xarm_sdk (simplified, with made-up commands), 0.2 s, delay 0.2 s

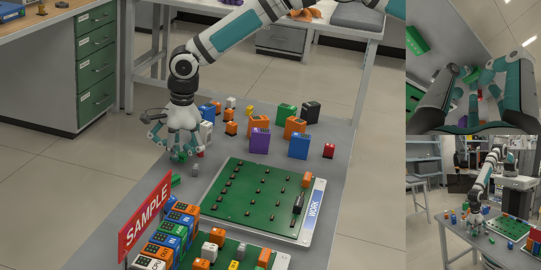R 700 199 10, 0 0 -100, -9 -100 0, 19, tips 0 -15 147, 26 -8 109, 11 15 147, -11 15 147, -25 -8 108. Base. Camera 300 1332 685, 25 -85 -46, -94 -32 8
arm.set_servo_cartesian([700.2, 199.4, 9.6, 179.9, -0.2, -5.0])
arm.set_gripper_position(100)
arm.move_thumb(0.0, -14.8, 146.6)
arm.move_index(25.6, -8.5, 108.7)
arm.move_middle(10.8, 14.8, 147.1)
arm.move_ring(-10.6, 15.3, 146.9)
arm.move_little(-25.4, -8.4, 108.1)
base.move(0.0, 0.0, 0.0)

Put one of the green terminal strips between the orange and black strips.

arm.set_servo_cartesian([642.7, 199.8, 52.2, 179.9, -0.3, 8.3])
arm.set_gripper_position(21)
arm.move_thumb(0.0, -8.3, 143.2)
arm.move_index(25.7, -8.7, 108.9)
arm.move_middle(8.5, 10.7, 145.1)
arm.move_ring(-8.1, 10.5, 144.3)
arm.move_little(-25.5, -7.9, 108.7)
